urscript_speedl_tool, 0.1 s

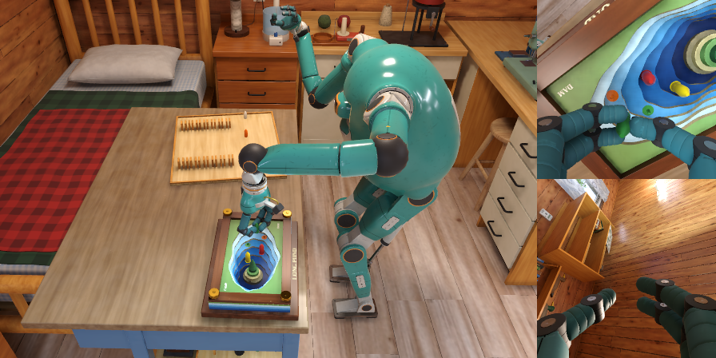R 45 577 1741, -42 -56 -72, 87 -47 -15, 20, tips 0 -20 145, 12 18 147, -12 18 147. L -29 850 850, 1 100 0, -64 1 -77, 1, tips 0 10 129, 12 -7 130, -12 -8 131. Base. Camera 1765, 0 62 78, 100 0 0

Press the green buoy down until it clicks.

speedl(in_tool([0.000, 0.000, 0.000, 0.00, 0.00, 0.00]), a=5) # right
rq_move(213) # right
set_thumb([0.000, 0.000, 0.000]) # right
set_index([0.000, 0.000, 0.000]) # right
set_middle([0.000, 0.000, 0.000]) # right
speedl(in_tool([-0.071, 0.076, -0.020, 0.00, 0.00, 0.00]), a=5) # left
rq_move(255) # left
set_thumb([0.000, 0.000, 0.000]) # left
set_index([0.000, 0.000, 0.000]) # left
set_middle([0.000, 0.000, 0.000]) # left
set_base([0.000, 0.000, 0.00])
